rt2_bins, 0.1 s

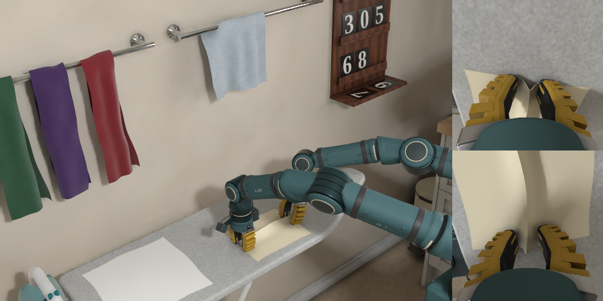R 679 191 896, 1 31 -95, 100 -3 0, 30. L 680 388 893, 0 0 -100, 100 -2 0, 29. Camera -412 1202 1940, 72 -51 -47, -60 -79 -6

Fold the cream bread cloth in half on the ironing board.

0 128 128 128 129 128 129 198 128 128 129 128 128 128 200
